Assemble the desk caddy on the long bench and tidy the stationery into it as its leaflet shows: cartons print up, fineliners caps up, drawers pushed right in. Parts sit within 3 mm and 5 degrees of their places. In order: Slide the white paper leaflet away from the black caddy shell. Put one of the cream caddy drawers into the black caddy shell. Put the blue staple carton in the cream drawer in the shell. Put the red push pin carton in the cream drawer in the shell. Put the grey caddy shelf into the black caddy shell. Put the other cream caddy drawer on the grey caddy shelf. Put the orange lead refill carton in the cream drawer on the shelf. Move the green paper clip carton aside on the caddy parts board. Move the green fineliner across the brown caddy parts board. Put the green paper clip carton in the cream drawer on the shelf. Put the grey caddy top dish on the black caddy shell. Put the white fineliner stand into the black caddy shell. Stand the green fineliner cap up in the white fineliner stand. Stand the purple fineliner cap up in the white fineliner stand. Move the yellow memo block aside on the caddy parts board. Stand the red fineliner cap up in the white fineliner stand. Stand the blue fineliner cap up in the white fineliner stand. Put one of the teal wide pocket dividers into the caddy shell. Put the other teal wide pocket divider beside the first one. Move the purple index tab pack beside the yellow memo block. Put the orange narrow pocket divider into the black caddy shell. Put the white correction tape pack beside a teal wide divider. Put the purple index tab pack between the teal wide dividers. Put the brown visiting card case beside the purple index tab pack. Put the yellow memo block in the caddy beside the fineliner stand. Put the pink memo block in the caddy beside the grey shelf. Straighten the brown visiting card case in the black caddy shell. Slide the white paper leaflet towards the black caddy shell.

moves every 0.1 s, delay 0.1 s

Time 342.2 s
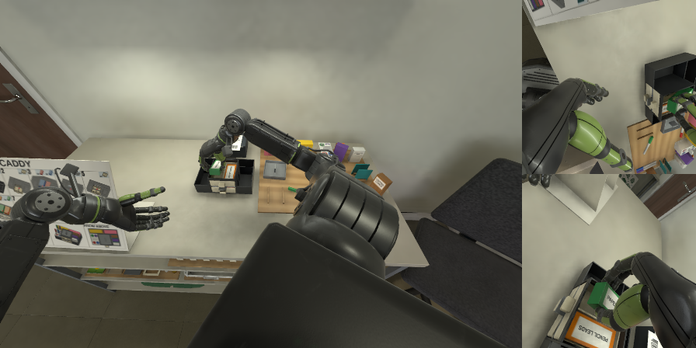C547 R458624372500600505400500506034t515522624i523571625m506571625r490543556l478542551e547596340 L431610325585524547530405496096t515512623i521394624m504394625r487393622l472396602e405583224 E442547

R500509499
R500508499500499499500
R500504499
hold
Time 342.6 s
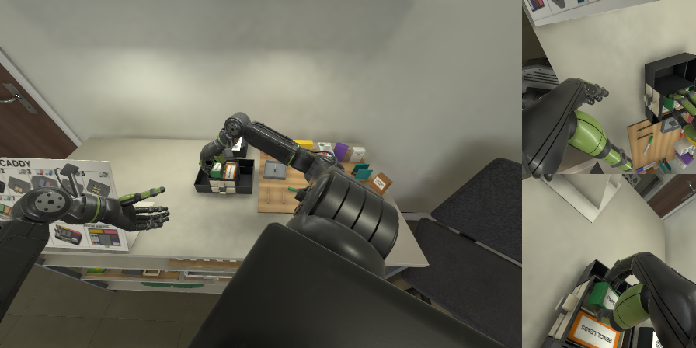C547 R458628373501600504400501505034t515522624i523571625m506571625r490543556l478542551e547597340 L431611325585524547530405496096t515512623i521394624m504394625r487393622l472396602e405583224 E442547

R500499499
hold
hold
Rt501516496i500492498m500492497
Rt500506499i500497499m500497499
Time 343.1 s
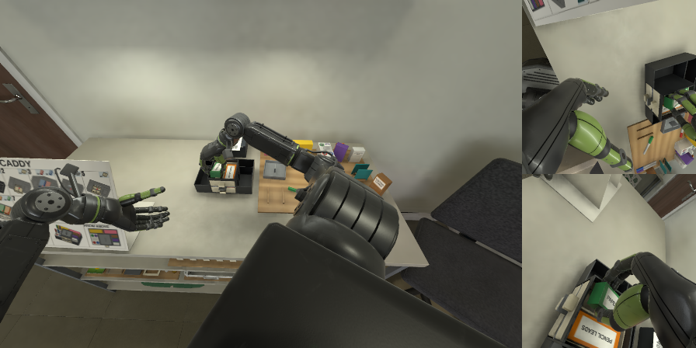C547 R458628373501600504400501505034t515522624i523570625m506571625r490543556l478542551e546597340 L431610325585524547530405496096t515512623i521394624m504394625r487393622l472396602e405583224 E442547

Rt500499500i500501500m500501500
Rt500497500i499504500m500504500
Rt500496500i500506500m500506500
Rt500495500i500509501m500507500r500498503l500499502
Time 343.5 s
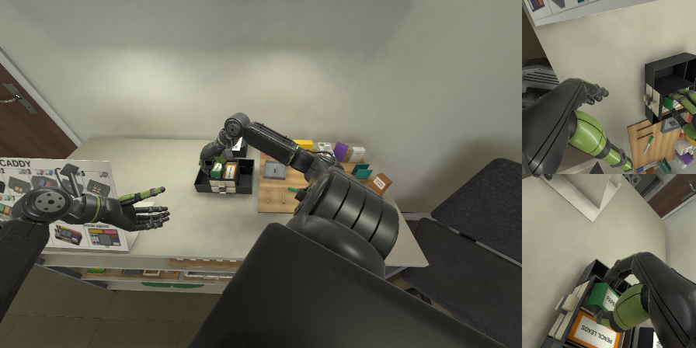C547 R458628373501600504400501505039t515518624i523571625m506573625r490543556l478542551e546597340 L431610325585524547530405496096t515512623i521394624m504394625r487393622l472396602e405583224 E442547

Ri500510501r500499503l501498506
Rt500498500r500498506
R500498499i500501500r500499504l500499502
R501493499t500501500i500498500l500500502
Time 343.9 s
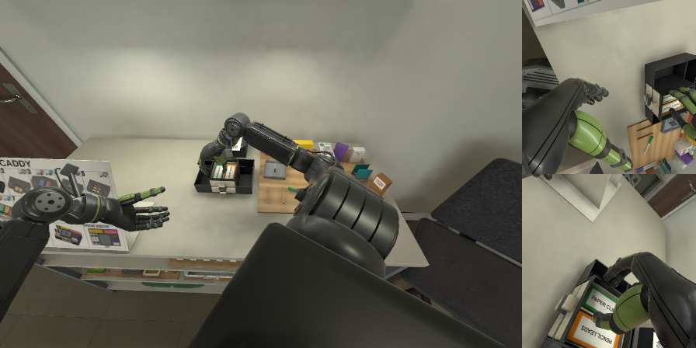C547 R458628373501600504400501505051t515514624i523581626m506579625r490541561l479539557e547597340 L431611325585524547530405496096t515512623i521394624m504394625r487393622l472396602e405583224 E442547

R501488499r500500502l500500502
R500484499i500498500r500500502
R500484499r500500502
R500490499r500500502l501500501
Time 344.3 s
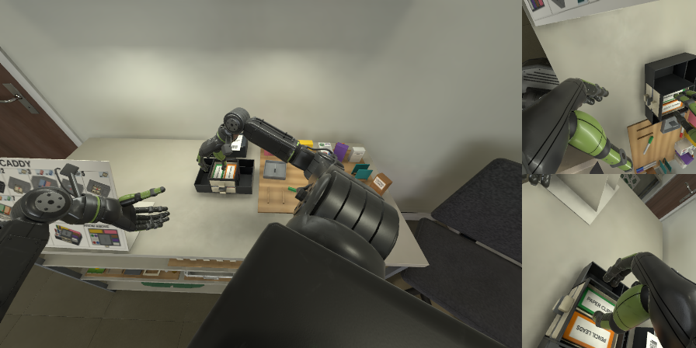C547 R458623373501600504400501505049t515515624i523579626m506579625r490541564l478539558e546596341 L431610325585524547530405496096t515512623i521394624m504394625r487393622l472396602e405583224 E442547

hold
Rr500500502
hold
Rt500505500i500495500m500495500
hold
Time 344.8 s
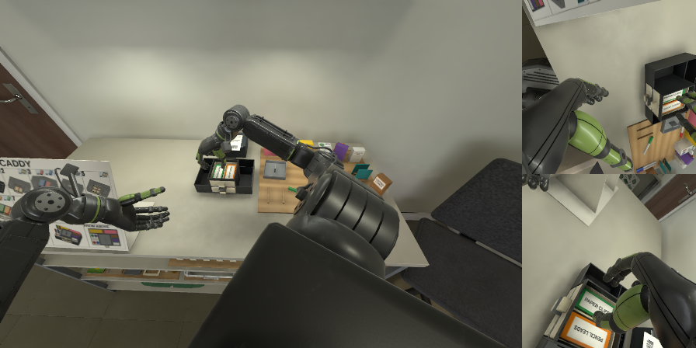C547 R458622373501600504400501505048t515515624i523578626m506579625r490541566l479539559e546595341 L431611325585524547530405496096t515512623i521394624m504394625r487393622l472396602e405583224 E442547

Ri500495500m500495500
Rt500504500i500494500m500495500
Rt500504500i500494500m500495500
Rt500504500i500494500m500495500
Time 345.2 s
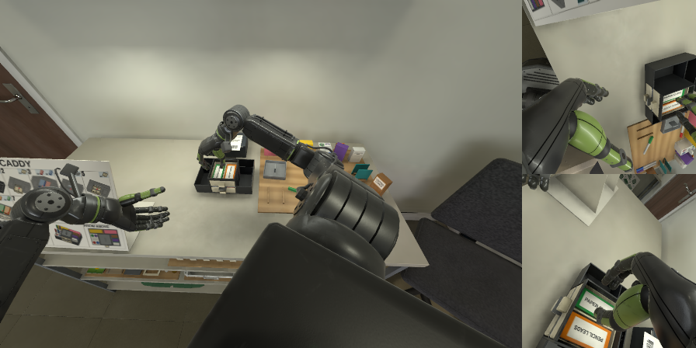C547 R458622373501600504400501505035t515521624i523571626m506572625r490541566l479539559e546595341 L431610325585524547530405496096t515512623i521394624m504394625r487393622l472396602e405583224 E442547

Rt500504500i500494500m500495500
Rt500504500i500494500m500495500
Rt500504500i500494500m500495500
Rt499505500i500494500m500495500
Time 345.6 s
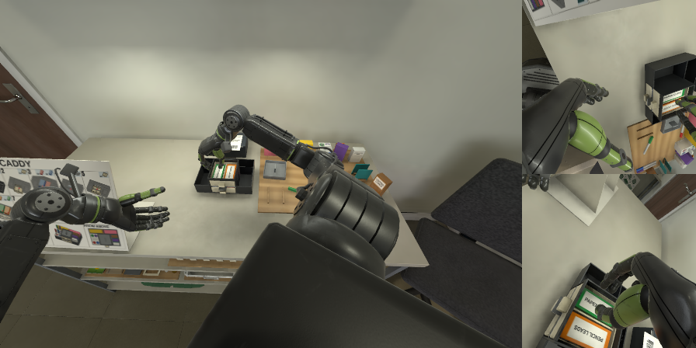C547 R458622373501600504400501505024t516526624i523563626m506565625r490541566l479539559e546595341 L431610325585524547530405496096t515512623i521394624m504394625r487393622l472396602e405583224 E442547

Rt499505500i500494500m500495500
Rt500505500i500494500m500495500
Rt500505500i500493500m500495500
Rt500505500i500493500m500495500
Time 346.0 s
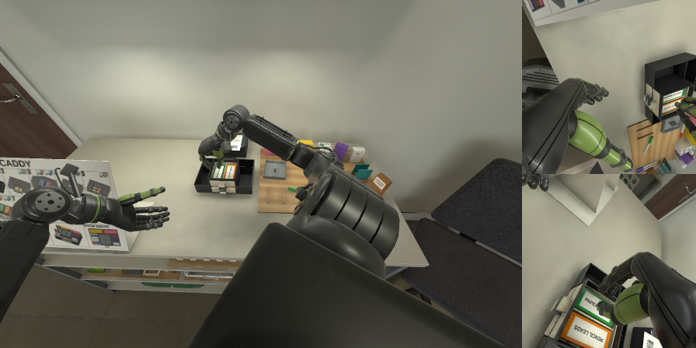C547 R458622373501600504400501505010t515532625i524555626m506558625r490541566l479539559e546595341 L431610325585524547530405496096t515512623i521394624m504394625r487393622l472396602e405583224 E442547

Rt500505500m500495500
Rt500505500m500495500
Rt500505500m500495500
Rt500505500
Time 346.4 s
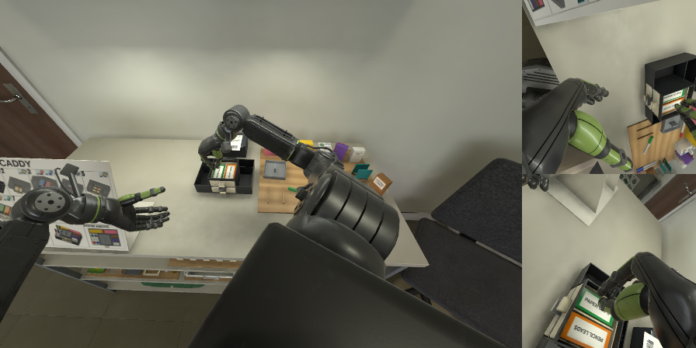C547 R458622373501600504400501505000t515538625i524550626m506553626r490541566l479539559e546595341 L431610325585524547530405496096t515512623i521394624m504394625r487393622l472396602e405583224 E442547

Rt500503500m500499500
Rt500506498i499497499m500497499r500500499
Rt501510496i499495498m500495497r500500497l500500498
Rt501514494i498493497m499493496
R501498499501500500500t502516494i498492497m499492496r500500497l500500497
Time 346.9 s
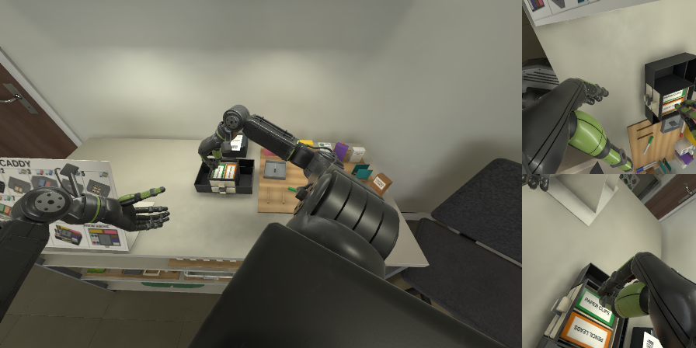C547 R458622373501600504400501505000t515541624i523550626m507550625r490541565l479539559e546595341 L431610325585524547530405496096t515512623i521394624m504394625r487393622l472396602e405583224 E442547

R502498500506500500500t502516494r500500497e502503498
R503497501512500500500r500500497l501501498
R504498502515500500500t501513495i498493497m499494497r500500497l501501498
R505498503516500500500t501512495i498494497m499495497r500500497l500501498
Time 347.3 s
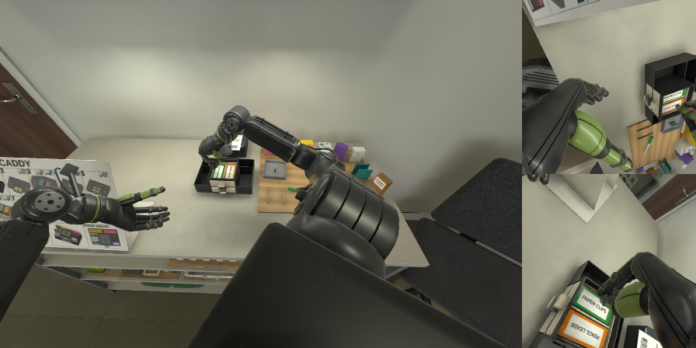C547 R458621374501599517400500505000t515543624i524549625m507549625r490541561l479540555e549595340 L431610325585524547530405496096t515512623i521394624m504394625r487393622l472396602e405582224 E442547

R505499502517500499500l500500498
R505499503517500499500t502515494i498493497m499493496r500501498l500500498
R504499503515500500500r500501498l500501498
R504500502513500500500
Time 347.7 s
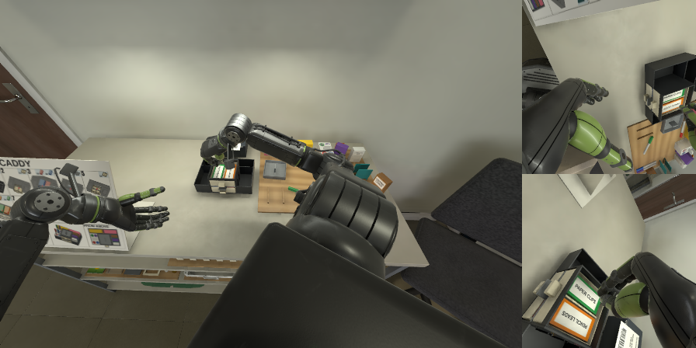C547 R460621377502592538400500505000t515543623i524550625m506549625r490541559l479540553e553595339 L430610325585524547530405496096t515512623i521394624m504394625r487393622l472396602e405582224 E442547

R502507501509500500500r499501498l500501499
R500514500504500500500l500501499
R500518499r499501499
R500517498r500501499
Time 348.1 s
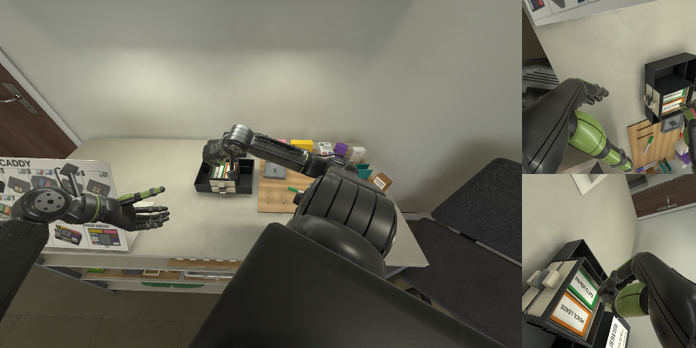C547 R461624379502587550400500505000t515544623i524550625m505549625r490542556l478542551e555597336 L430610325585524547530405496096t515512623i521394624m504394625r487393622l472396602e405582225 E442547

R501510498
hold
hold
hold
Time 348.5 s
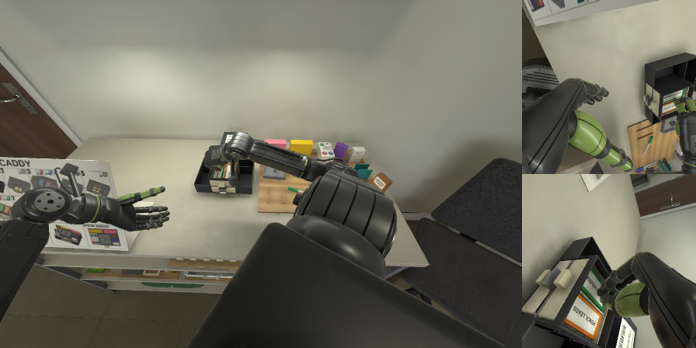C547 R461629378502587550400500505000t515544623i524550625m505549625r490543556l478542551e555599335 L431610325585524547530405496096t515512623i521394624m504394625r487393622l472396602e405582224 E442547

R501502499
R502506500
R502505499500501499500
R501503498
R500503498500500500500
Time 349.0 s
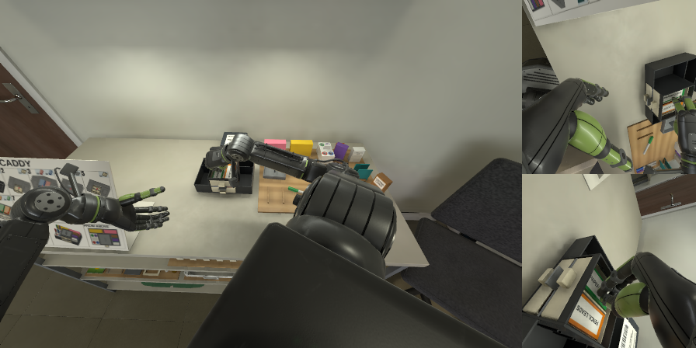C547 R462631379503586550400500506000t515544623i524549625m505549625r490543556l478542551e556599334 L431610325585524547530405496096t515512623i521394624m504394625r487393622l472396602e405583225 E442547

Ri497493497
R502503499
R502503500
hold
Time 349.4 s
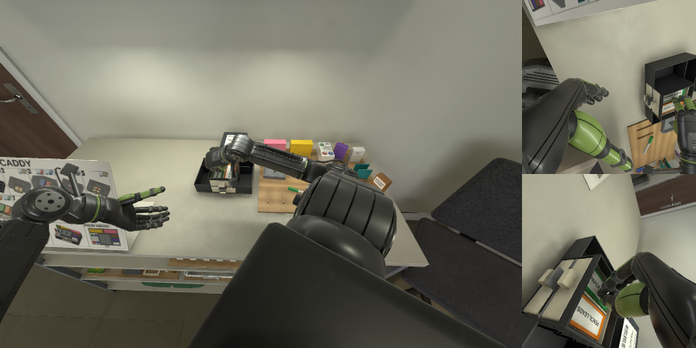C547 R461631379502586550400499505000t514544623i523549625m505549625r490543556l478542551e556600334 L430610326585524547530405495096t515512623i521394624m504394625r487393622l472396602e405583225 E442547

R501502501
hold
hold
R501497499
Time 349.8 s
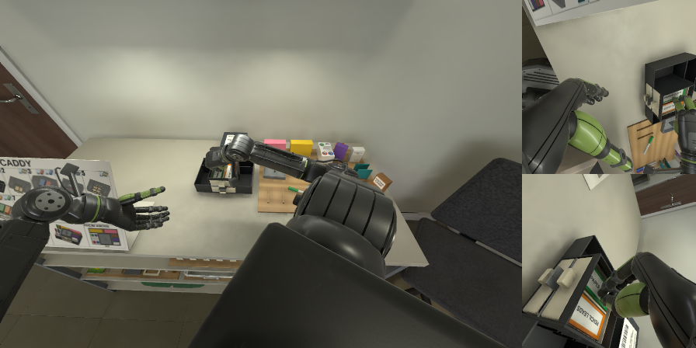C547 R461631379502587550400499505000t514544623i523549625m505549625r490543556l478542551e555600334 L430610326585524547530405496096t515512623i521394624m504394625r487393622l472396602e405582225 E442547

R501491499
R501482500
R502476500
R502478499
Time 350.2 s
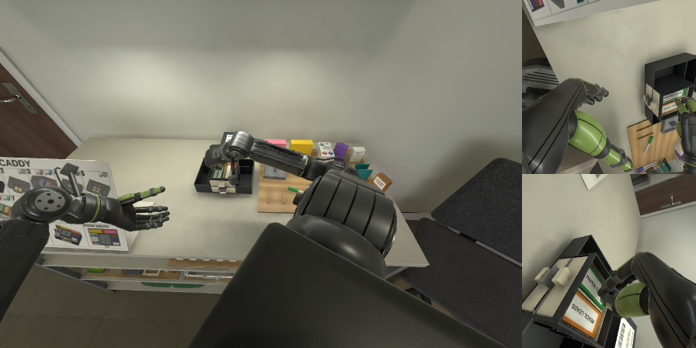C547 R462626379503587550400500506000t515544623i523549625m505549625r490543556l478542551e556597336 L431610325585524547530405496096t515512623i521394624m504394625r487393622l472396602e405582224 E442547

R501482499
R500489499
hold
hold
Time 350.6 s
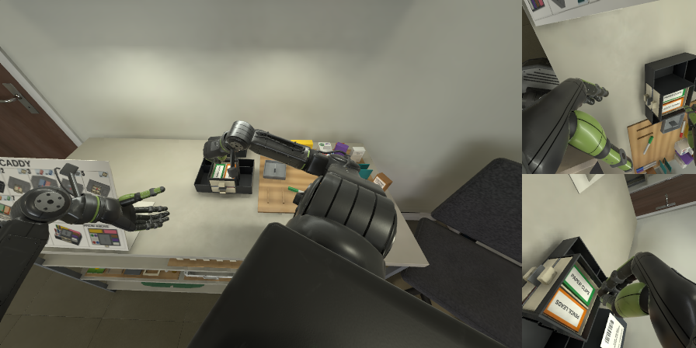C547 R462621380503586550400500506000t515544623i523549625m505549625r490543556l478542551e556595338 L430610325585524547530405496096t515512623i521394624m504394625r487393622l472396602e405583224 E442547

hold
R516499505496501498500t502511495i498495497m500495497r500500501
R532500512492502496500t501501498i500505500m501504499r500499504l501498503e518485500
R544498516489502496500t501489501i500506499m501513501r500498509l501498506e524483497
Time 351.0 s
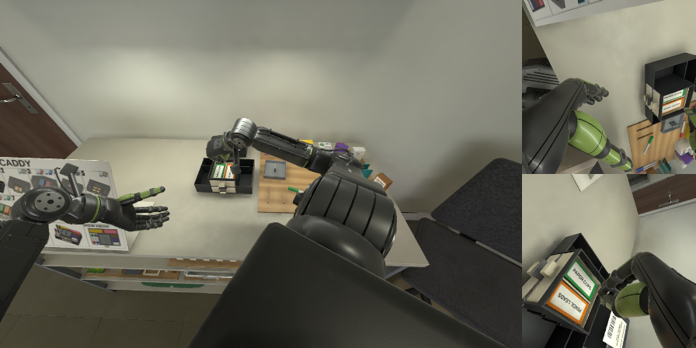C547 R467621381505588546400502507000t515544623i523550625m505549624r490543556l478542551e558593338 L431610325585524547530405496096t515512623i521394624m504394625r487393622l472396602e405583224 E442547

R551496517487502497500t500484502i501509500m501515501r500499506l501498507e525486493
R554496517488502499500t500486502i501512501e522495488
R554499516489503500500r500500502l500499503
R554506513491503501500r500499503
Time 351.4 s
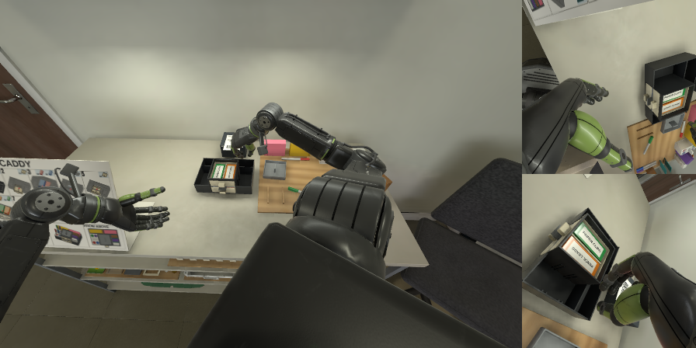C547 R489621388508595529401506509019t515530625i524562625m506564625r490541563l479540558e568589334 L430610325585524547530405496096t515512623i521394624m504394625r487393622l472396602e405583224 E442547

R551512510493503503500r500500502
R545521508494503503500r500500501
R538527507496502503500
R529525506498502502500
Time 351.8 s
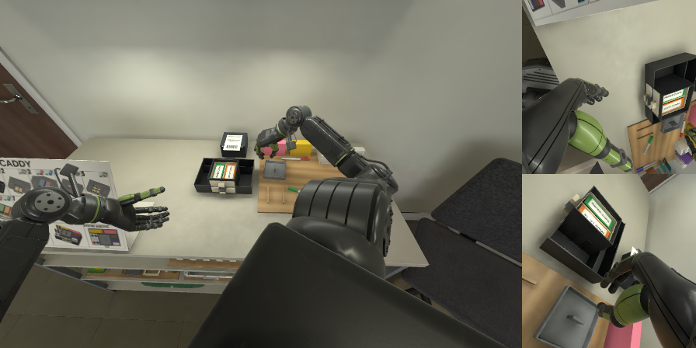C547 R509628393505598519401502512022t515529624i524565626m506565625r490541566l479539560e574594325 L430610325585524547530405496096t515512623i521394624m504394625r487393622l472396602e405583224 E442547

R520519504499502502500
R510509502
R503502500
hold
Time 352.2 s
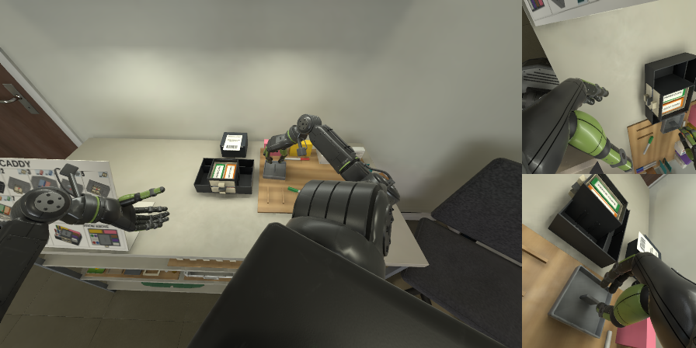C547 R517635395502599517401500514022t515528624i524565626m506565625r490541566l479539560e574597321 L430610325585524547530405496096t515512623i521394624m504394625r487393622l472396602e405583224 E442547

hold
R501510499500499500500
R502521499500498500500
R501522499
